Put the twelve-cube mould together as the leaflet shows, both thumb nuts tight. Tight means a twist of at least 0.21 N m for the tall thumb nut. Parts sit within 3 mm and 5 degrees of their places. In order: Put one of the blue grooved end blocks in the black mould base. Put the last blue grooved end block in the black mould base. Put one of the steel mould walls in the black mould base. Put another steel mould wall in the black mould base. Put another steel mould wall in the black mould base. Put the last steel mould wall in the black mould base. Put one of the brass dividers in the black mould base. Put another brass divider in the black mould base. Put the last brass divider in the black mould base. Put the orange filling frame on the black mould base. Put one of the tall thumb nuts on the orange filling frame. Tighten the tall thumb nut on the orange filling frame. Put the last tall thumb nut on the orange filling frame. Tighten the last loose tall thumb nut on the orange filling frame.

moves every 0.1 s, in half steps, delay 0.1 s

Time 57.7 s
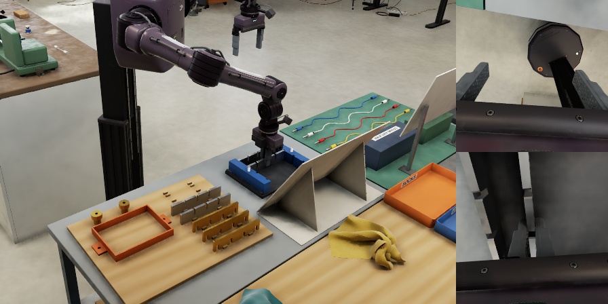C531 R548734611501600500565499424008e493630574 L528650665500600501429501430110e513566739

hold
hold
R499494501
R499484501
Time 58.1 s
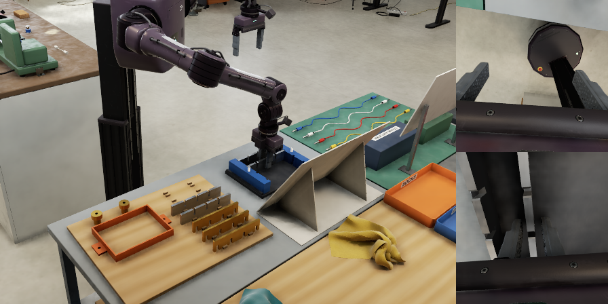C531 R547735611501600500565499424024e493631574 L528650665500600501429501430110e513566739

R497472503
R496454501
R494440497
R487438490
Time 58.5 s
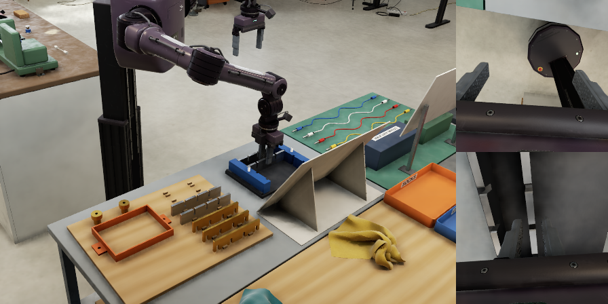C531 R547729611501600500565499424024e492628572 L528650665500600501429501430110e513566739

R476446482500500503504
R460462467
R447480451500502500500
R434492439
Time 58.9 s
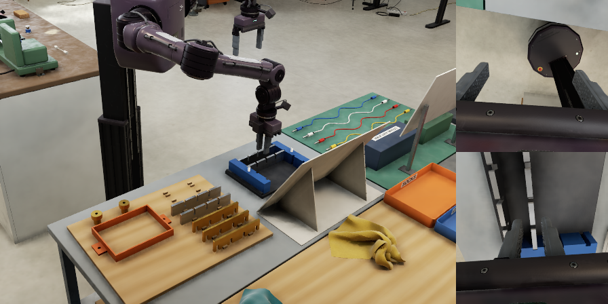C531 R541718605500600500565500424028e484621563 L528650665500600500429500430110e513566739

R425496430
R425498425e421492449
R428498425501502501500e419492455
R427500426e415498459
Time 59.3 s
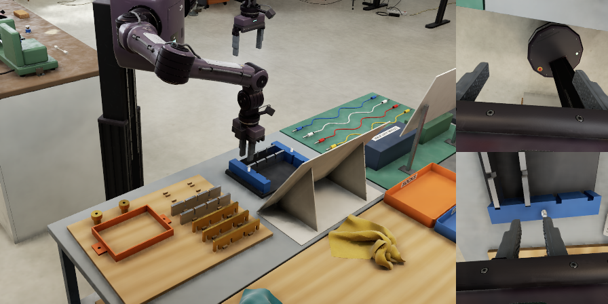C531 R527717591501600500565499424028e470620553 L528650665500600501429501430110e513566739

R425500428499502501500e412500467
R424498426e409500473
R425498428e406504479
R428498430500502500500e411506489
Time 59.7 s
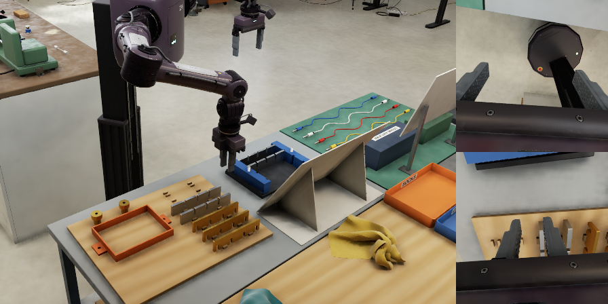C531 R509717572500600500564500423028e443620545 L528650665500600501429501430110e513566739

R434502436e419506494
R441504446
R450506451
R458514462
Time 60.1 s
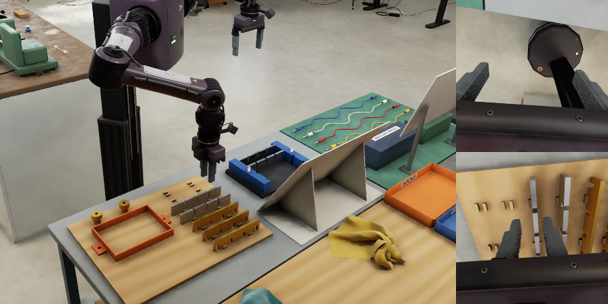C531 R496718560501600500563500422028e429621544 L528650665500600501429501430110e513566739

R469520475
R480520486
R491516494
R497508500
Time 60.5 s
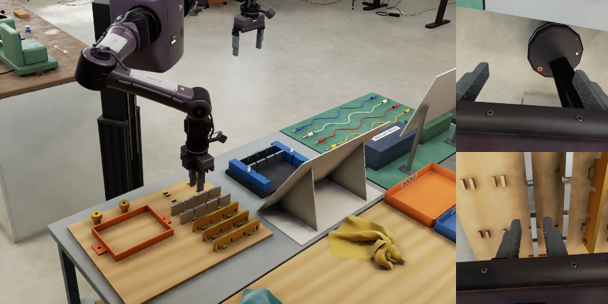C531 R489722553500600500563500422028e422623545 L528650665500600501429501430110e513566739

hold
hold
hold
hold
R500514503500502500500
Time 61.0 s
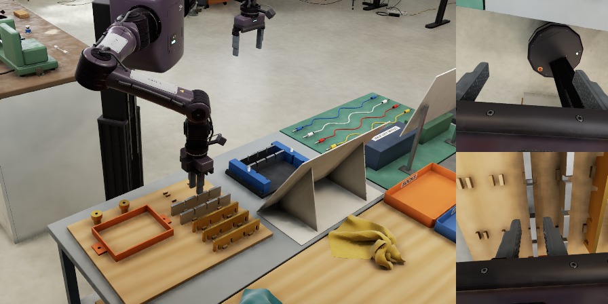C531 R489723553500600500563500422028e423623545 L528650665500600501429501430110e513566739

R501530504
R500540503
R499544501
R499536501
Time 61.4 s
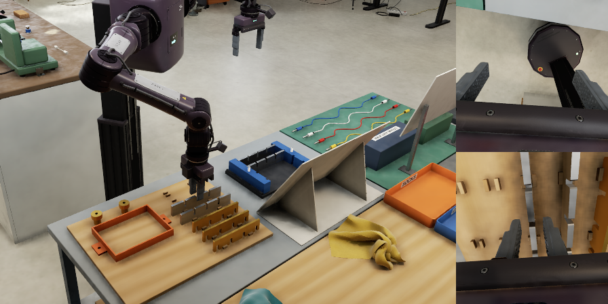C531 R490730553500600500562500422028e426623545 L528650665500600501429501430110e513566739

R499524501
R497512503
hold
hold
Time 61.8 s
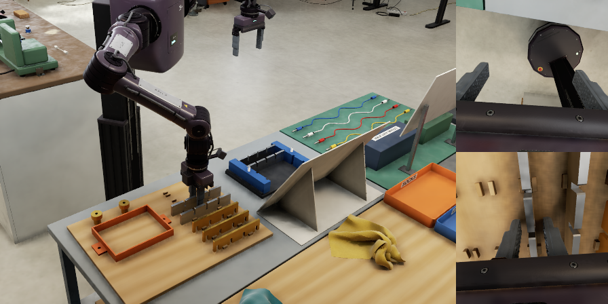C531 R490735553500600500562500422028e429624544 L528650665500600501429501430110e513566739

R500498503500500500472
hold
R499498501
hold
hold
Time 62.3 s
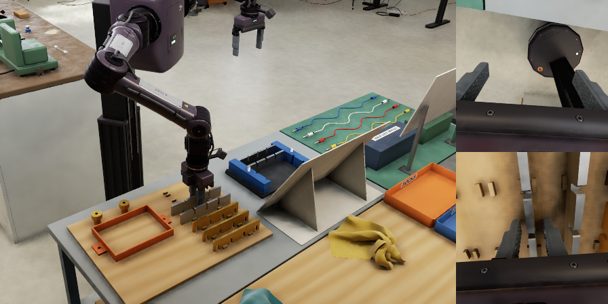C531 R490736553500600500562500422021e429624544 L528650665500600501429501430110e513566739

hold
hold
hold
R497496503
R497486503
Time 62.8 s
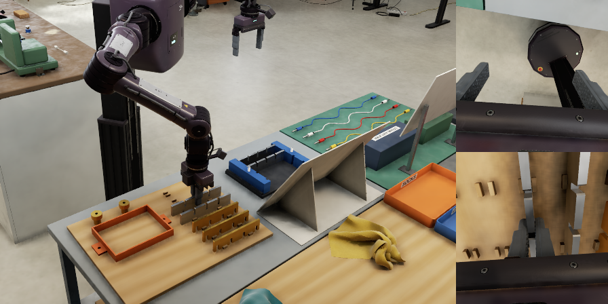C531 R490736553500600500562500422008e429624544 L528650665500600501429501430110e513566739

R497474503
R500456503
R497442503
R497446503
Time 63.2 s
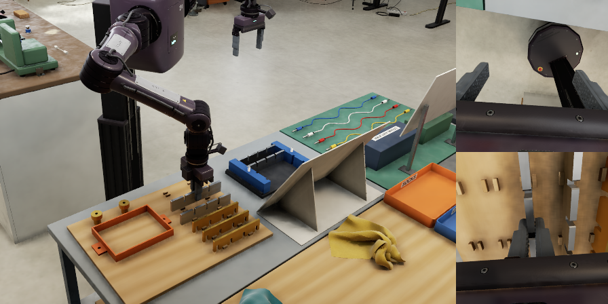C531 R489729553500600500562500422008e426624545 L528650665500600501429501430110e513566739

R499460504
R500478503
hold
hold
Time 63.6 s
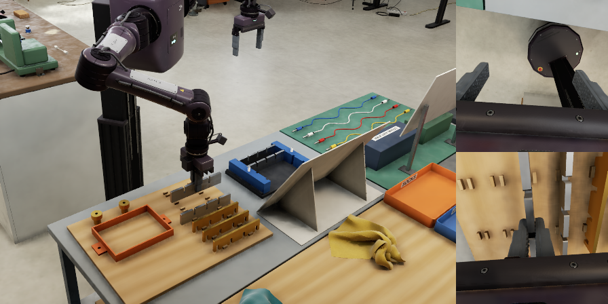C531 R489723553500600500562500422008e423623545 L528650665500600501429501430110e513566739

hold
hold
hold
R497494506
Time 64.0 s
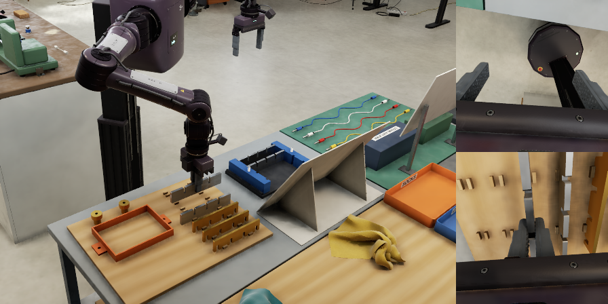C531 R489723553500600500562500422008e423623545 L528650665500600501429501430110e513566739

hold
hold
hold
R504484507
R513474513
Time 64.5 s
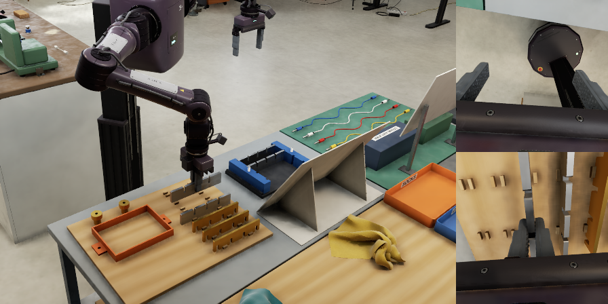C531 R489722554500600500562500422008e423623545 L528650665500600501429501430110e513566739

R532472528
R553476543500498497500
R573482554e583486497 Le500500497
R583490561
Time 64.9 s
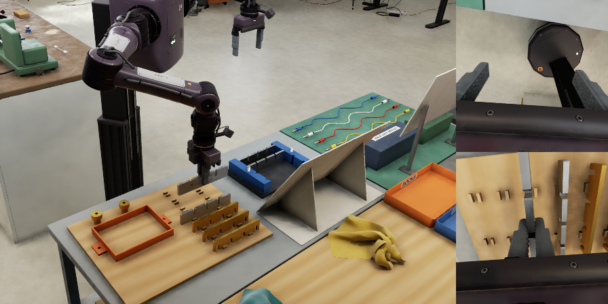C531 R498718560501600501563500422008e434621544 L528650665500600501429501430110e513566739

R586494564501498499500
R582498568
R583494567
R582494565500498497500
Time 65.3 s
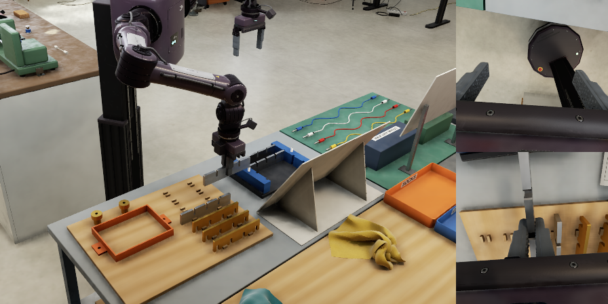C531 R515718572501600501563500423008e451620546 L528650665500600501429501430110e513566739

R583494567501498496500
R584494568
R583494567501498499500e590498554
R577494564501498499500
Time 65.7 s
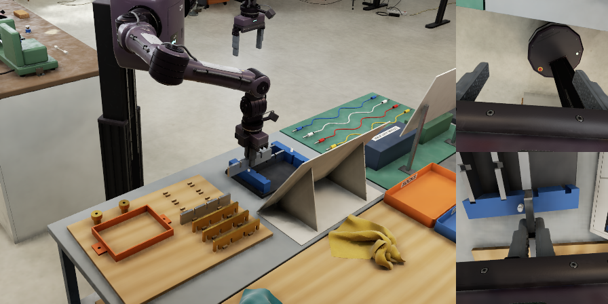C531 R537717588502600502564500423008e476620557 L528650665500600501429501430110e513566739

R569496556
R559500549
R547504540500498497500
R534510533
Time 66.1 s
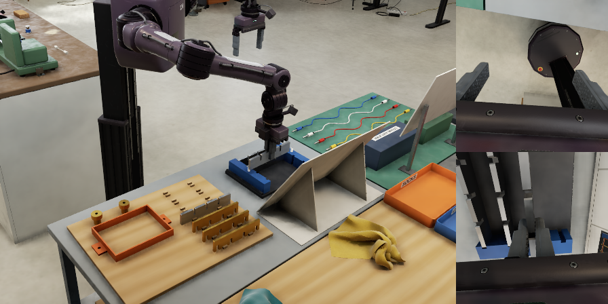C531 R551718598502600503565500424008e487621566 L528650665500600501429501430110e513565739

R519516521
R507514510
R500506503
hold
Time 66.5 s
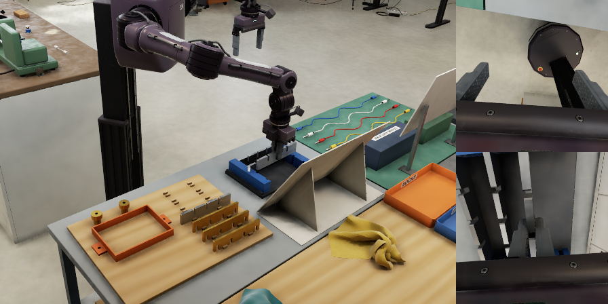C531 R556722603503600503565500424008e492624571 L528650665500600501429501430110e513565739

R497496500
hold
hold
R497500500
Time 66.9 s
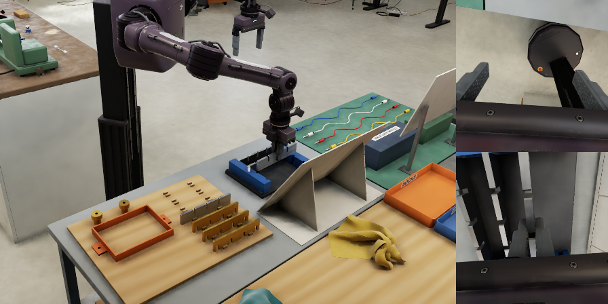C531 R556722603503600503565500424008e492624572 L528650665500600501429501430110e513565739

R499504499500502500500
R499504499
R497502500
R493502499
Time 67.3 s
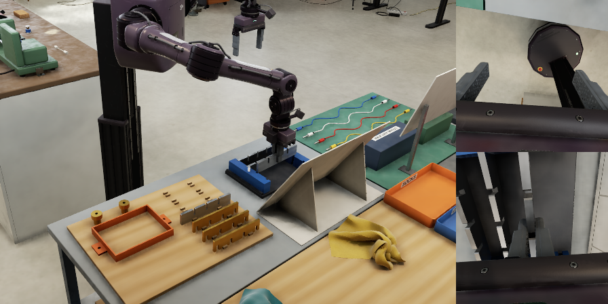C531 R556724602503600503565500424008e492625572 L528650665500600501429501430110e513565739

R490500496
R491502497
R496504499
R496508499
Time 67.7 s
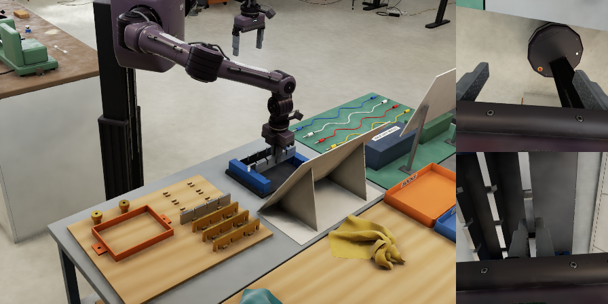C531 R556725602504600503565500424008e491625571 L528650665500600501429501430110e513565739

R494510500499500501500
R494516500497500503500
R496524499494500506500
R497526500
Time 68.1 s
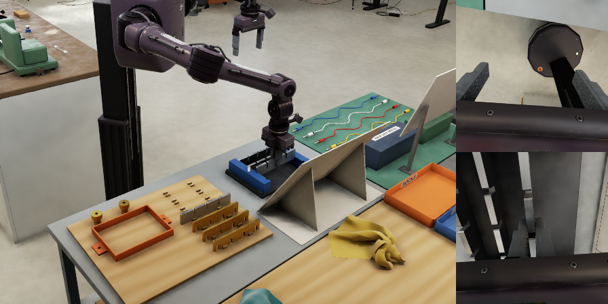C531 R556729602502600502565500424008e492627572 L528650665500600501429501430110e513565739

R497522500497500503500
R497516500
R497510500
R499504499500502500500
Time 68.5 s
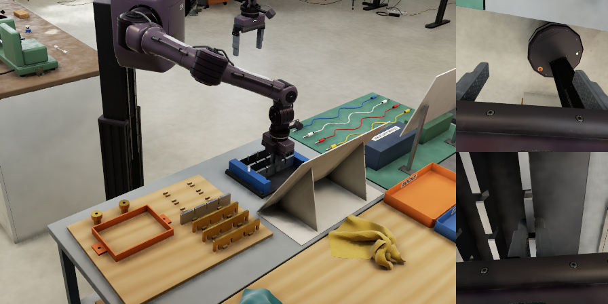C531 R556734602500600500565500424008e495630576 L528650665500600501429501430110e513565739

hold
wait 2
R499498501500502500516
hold
hold
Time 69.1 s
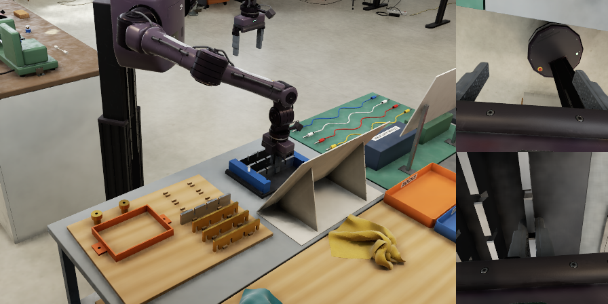C531 R556735602500600500565500424008e495631576 L528650665500600501429501430110e513565739

hold
hold
hold
R497496500
R497486500
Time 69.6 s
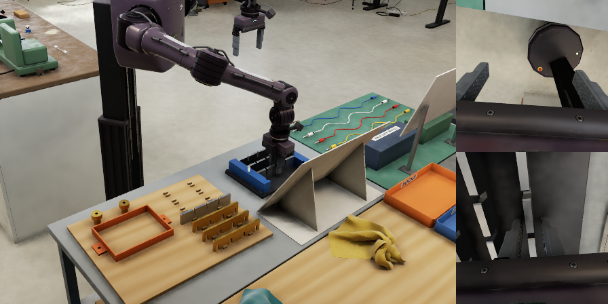C531 R556735602500600500565500424024e495631577 L528650665500600501429501430110e513565739

R497472503
R496452501
R494438497
R487438490
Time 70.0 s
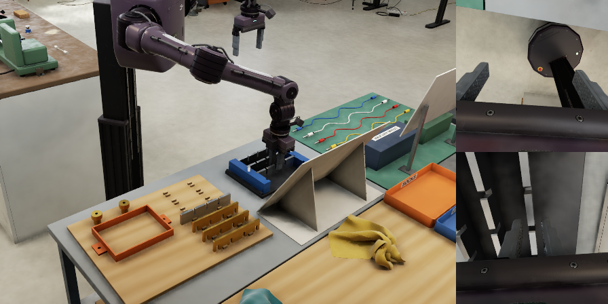C531 R556729602500600500564500424024e494627575 L528650665500600501429501430110e513565739

R476448479500500500504
R458468460
R444484443
R431494433
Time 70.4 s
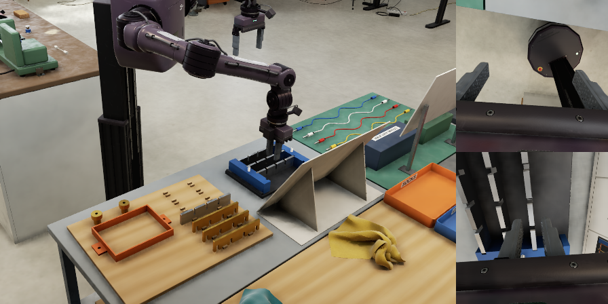C531 R551718597500600500565500424028e488622567 L528650665500600500429500430110e513565739

R425496430
R423496428500502500500e429490450 Le501504496
R425498428
R430498429
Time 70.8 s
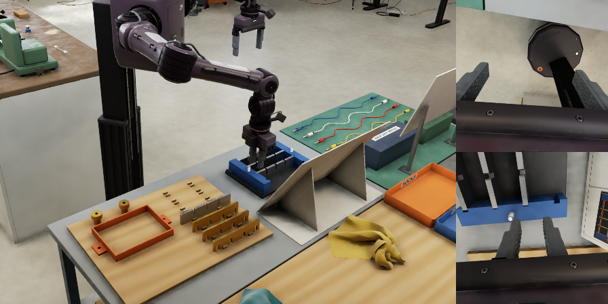C531 R535717581500600500564500423028e472620554 L528650665500600501429501430110e513566739

R430500429499502501500
R430500429
R428500430
R428500433
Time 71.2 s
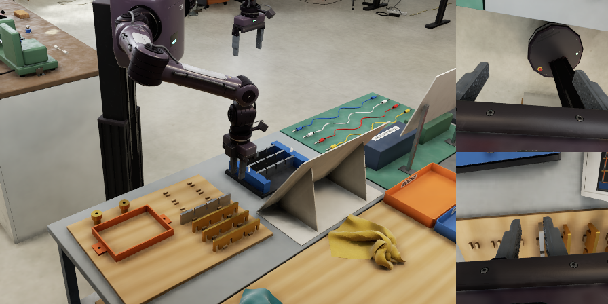C531 R518718563500600500563500422028e449620546 L528650665500600501429501430110e513566739

R430500437500502500500
R440502444
R450506451
R461512462
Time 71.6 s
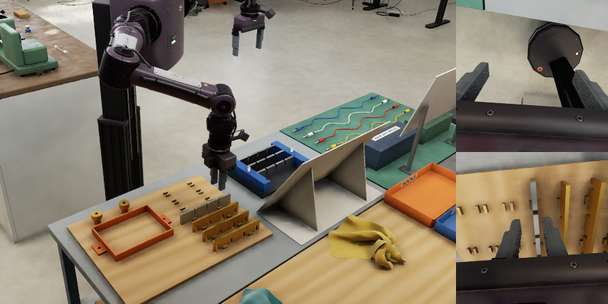C531 R503718549500600500562500422028e434621544 L528650665500600501429501430110e513566739

R470518474
R480518483
R489516492
R496508499
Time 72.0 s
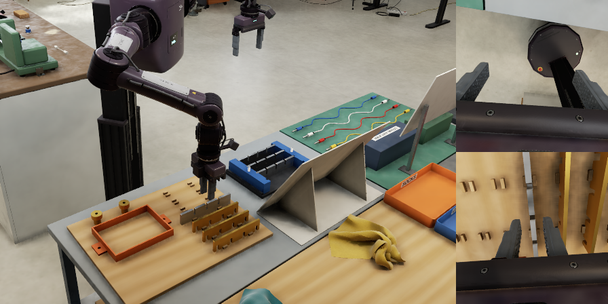C531 R498722544500600501562500422028e431622544 L528650665500600501429501430110e513566739

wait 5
R500498503
hold
R499498501
hold
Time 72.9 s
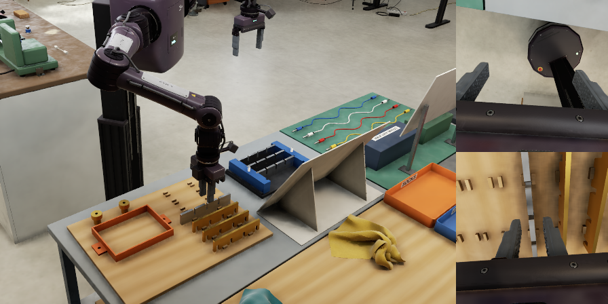C531 R498723543500600500562500422028e431622544 L528650665500600501429501430110e513566739

hold
R496512504
R494528503
R496540501
R499542501
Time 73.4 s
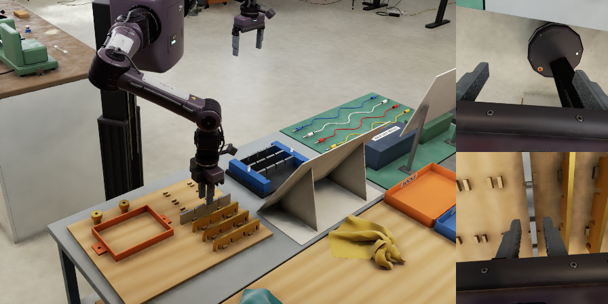C531 R497727543500600500562500422028e432623544 L528650665500600501429501430110e513566739

R497536503e527500498
R497524503e518500501
R500510503499500499500
hold
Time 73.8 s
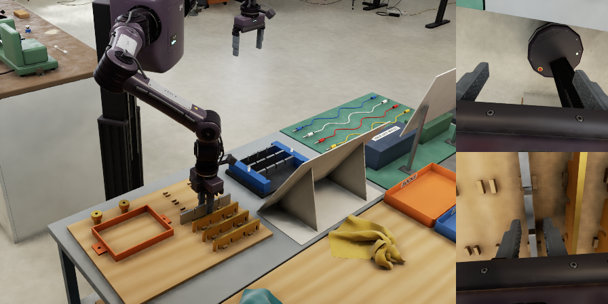C531 R497735543500600500562500422028e435623544 L528650665500600501429501430110e513566739

hold
R497498503500500500472
hold
R499498501
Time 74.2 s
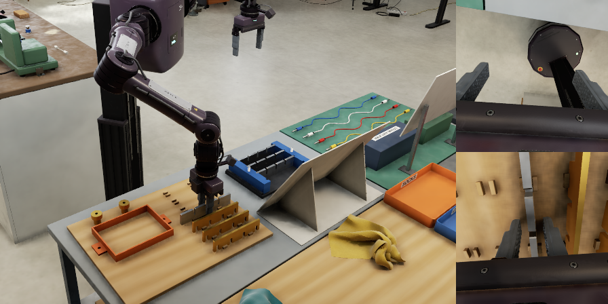C531 R497735544500600500562500422028e436624544 L528650665500600501429501430110e513566739

hold
hold
hold
R497496503
R499486504
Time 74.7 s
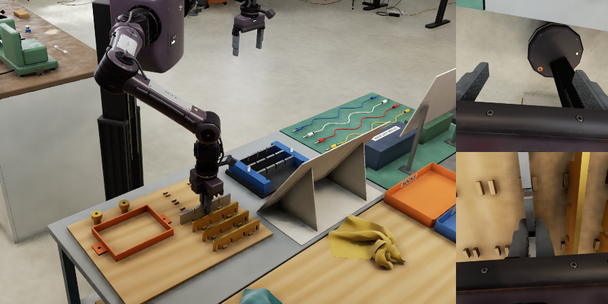C531 R497735543500600500562500422008e436624544 L528650665500600501429501430110e513566739

R499474504
R499454504
R496440501
R496444501
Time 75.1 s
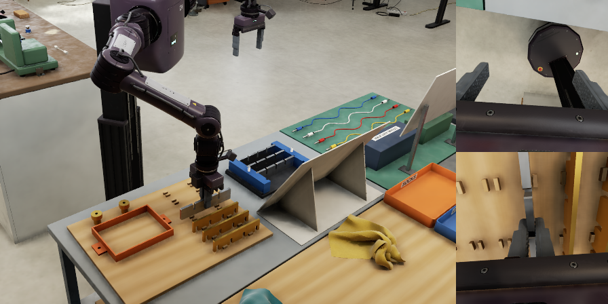C531 R497729543500600500562500422008e433623544 L528650665500600501429501430110e513566739

R497458503
R500476503
hold
hold
